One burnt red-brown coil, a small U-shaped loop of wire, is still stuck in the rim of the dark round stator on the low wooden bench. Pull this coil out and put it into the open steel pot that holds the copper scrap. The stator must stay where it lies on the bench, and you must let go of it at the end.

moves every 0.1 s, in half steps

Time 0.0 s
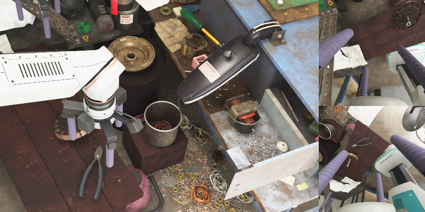C552 R484734405500600500538500408116e409636351 L431750523500600500538500408116e362638471

R499498498 L499498498
R499502498 L499502498
R499512498e505516502 L499512498e505516502
R499526498e504532503 L499524498e503532501
R499538498e504542503 L499536498e503542501
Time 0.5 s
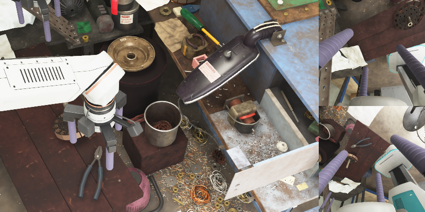C552 R484739405500600500538500408116e409639351 L431755523500600500538500408116e363642471

R499546498e506544504 L499546498e506544504
R499548498e508544503 L497548499e507544505
R499542498e505542502 L499542498e506544504
R499536498e504542503 L499536498e504542500
R499536498e504542503 L499534498e503542501
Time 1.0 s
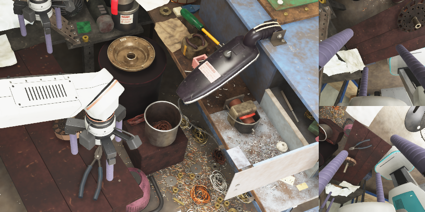C552 R485751405500600500538500408116e410651351 L431768523500600500538500408116e363653471

R499538498e504542503 L500536500e504542503
R497538499e505542502 L500536500e504542503
R499538498e505542502 L499538498e504542503
R499538498e505542502 L499538498e503542501
R499538498e504542503 L499536498e504542500
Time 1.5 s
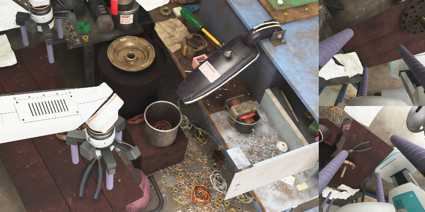C552 R484763405500600500538500408116e410662351 L431779523500600500538500408116e363665471

R499536498e504542503 L499534498e503542501
R499532498e503542501 L499530498e502540499
R500522500e502538499 L499522498e499536498
Re502522499 L499510498
R497500499
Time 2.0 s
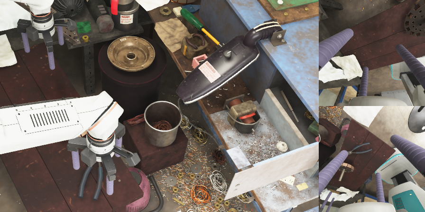C552 R485769405500600500538500408116e409672351 L431785523500600500538500408116e362674471

hold
hold
hold
R496504505504502500497 L501498493499504498500
R489508514509504500487 L503498487501508497491
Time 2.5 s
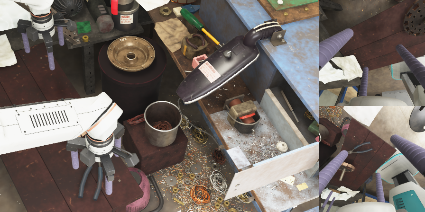C552 R484770406500600502537502407112e409671350 L431785522501600499536499407116e362673471

R479514529517508498500 L508498476502514495500
R470522542523512497488 L513498464500520491483
R464528552528514497500 L513496455500526491500
R462530558531514495488 L516498452500530491491
R460530558532514497500 L517498449499530489500
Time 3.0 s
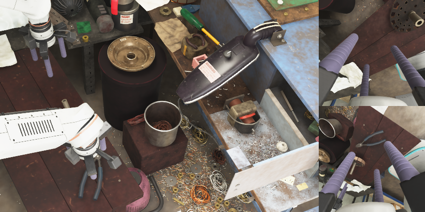C552 R475777419504597526526524406081e407669346 L435785511508600499514498401091e357671470

R460528558532514497488 L517498449499528489492
R461530560532516497500 L518498448499530489500
R462530558532516497488 L517498449499530489491
R462528558534514496500 L517498449496528488500
R462526558534514496488 L517498449498530487492
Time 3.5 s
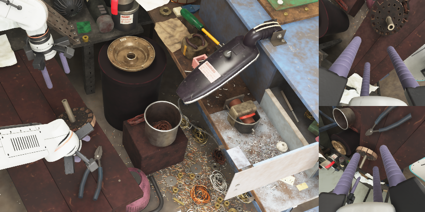C552 R464786436512585552514550415052e410670341 L440785497518598494485497401069e351670472

R462526558532516497500 L515498450499530489500
R463526555532514497488 L516498452500528491491
R465526551530514498500 L516498452499528489500
R466526549529514496488 L516498452497528490492
R465524551529514496500e584564502 L514498452497526490500
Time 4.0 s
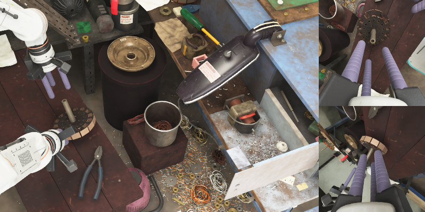C552 R455793449521569569505570429024e428680336 L445785485524596488460499408050e347671477

R466524553532514497489e572562526 L513498451499528489491
R465522554532514497500e558558549 L513498451499528489500
R462524553532514497500e552564563 L515498450499528489500
R464524552531514495494 L514498452499528489494
R465522547529514496500 L511498456498524492500
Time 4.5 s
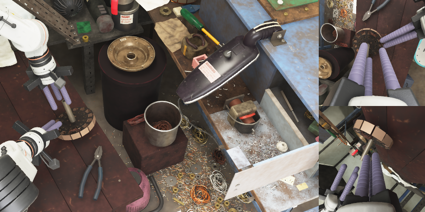C552 R445801465535544583499588453009e443696351 L449785471529594480435504424035e347673483

R470516538525510496491 L510498466499520494500
R481510525517506498500 L508498476500514496500
R491504513511504499500 L504496487498506496500
R496500505 L501496493499502498500
L499498498500500500503
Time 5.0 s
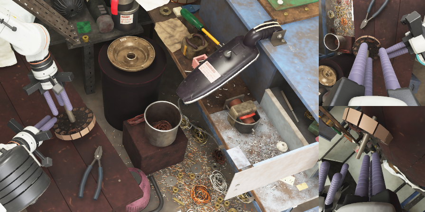C552 R441803470539534585498593464009e446705362 L451785466530593477429505430035e347675485

L499498498500500500503
R499500498 L499498498500500500503
L497498499500500500497
hold
R499498498 L500498500
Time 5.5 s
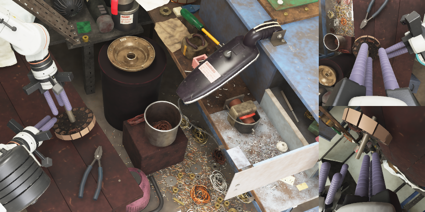C552 R441803470539535585498593463009e446705362 L451785466530593477429505430032e347675485

hold
hold
hold
hold
hold
R499496498 L498496496
hold
hold
R499498498
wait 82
R500498500
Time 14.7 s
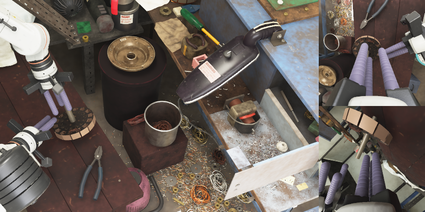C552 R441803470539535585498593463009e446705362 L451785466530593477429505430032e347675485

R503502505 L499502498
R506506512 L501506497
R513512525 L504510498
R518518536 L504514498
R520522539 L505522497
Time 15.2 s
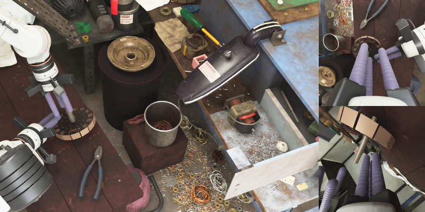C552 R444806476539535585497593463009e446708365 L452787466530593477429505430032e349676485

R521522537 L507528496
R514522524 L510530497
R509522509 L510534497
R506518499500500500500 L509532495
R503514496 L507530496
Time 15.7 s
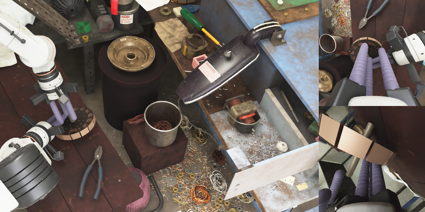C552 R447812482539534585498593464009e448715370 L454797465530593477429505430032e356679487

R502518495 L505522497502500499500
R504526494 L505518497
R505530493 L504512498
R508534494 L503510501
R509534495 L503504501
